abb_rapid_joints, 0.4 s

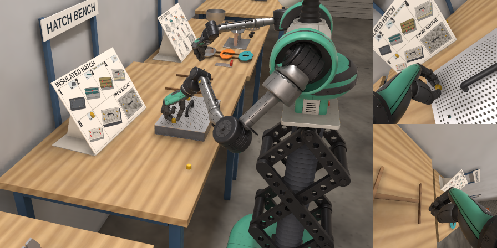R joints 57 74 -63 104 33 -82 59, 490 -478 137, -14 -35 -93, 85 -53 7, 0, tips 15 48 122, 24 51 126, 5 46 123, -10 43 56, -22 42 51. L joints 40 23 -57 106 12 -87 59, 481 24 64, 0 0 -100, -100 -1 0, 13, tips 15 -33 124, 23 -61 125, 7 -62 125, -10 -40 63, -22 -40 56. Torso joints 306. Base. Camera 61 1415 831, 23 -85 -48, -96 -26 1
T_ROB_R: MoveAbsJ [57.4,74.2,-63.2,104.0,32.9,-82.1,59.1], vmax, fine, tool0;
T_ROB_R: g_MoveTo 0.0;
T_ROB_R: Set_thumb [15.3,47.7,122.2];
T_ROB_R: Set_index [23.6,51.0,125.6];
T_ROB_R: Set_middle [4.9,46.0,123.1];
T_ROB_R: Set_ring [-10.1,42.8,56.2];
T_ROB_R: Set_little [-21.9,41.6,51.1];
T_ROB_L: MoveAbsJ [39.9,23.0,-56.8,106.4,11.7,-86.7,58.6], vmax, fine, tool0;
T_ROB_L: g_MoveTo 13.1;
T_ROB_L: Set_thumb [15.3,-33.4,123.8];
T_ROB_L: Set_index [23.3,-61.3,125.1];
T_ROB_L: Set_middle [6.6,-61.7,125.0];
T_ROB_L: Set_ring [-9.7,-40.2,62.9];
T_ROB_L: Set_little [-21.5,-39.5,56.1];
Set_torso [305.9];
Set_base [0.0,0.0,0.0];

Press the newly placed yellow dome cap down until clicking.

T_ROB_R: g_MoveTo 0.3;
T_ROB_R: Set_thumb [18.4,71.7,109.2];
T_ROB_R: Set_index [19.3,35.1,118.2];
T_ROB_R: Set_middle [5.0,36.0,117.0];
T_ROB_R: Set_ring [-10.4,42.7,56.4];
T_ROB_R: Set_little [-21.4,41.6,51.7];
T_ROB_L: MoveAbsJ [39.7,23.0,-57.0,106.2,11.4,-86.4,58.7], vmax, fine, tool0;
T_ROB_L: g_MoveTo 18.8;
T_ROB_L: Set_thumb [15.2,-29.7,124.6];
T_ROB_L: Set_index [23.9,-63.2,125.2];
T_ROB_L: Set_middle [6.8,-63.6,125.7];
T_ROB_L: Set_ring [-9.7,-40.0,65.9];
T_ROB_L: Set_little [-20.7,-39.2,59.4];
Set_base [0.0,0.1,0.0];
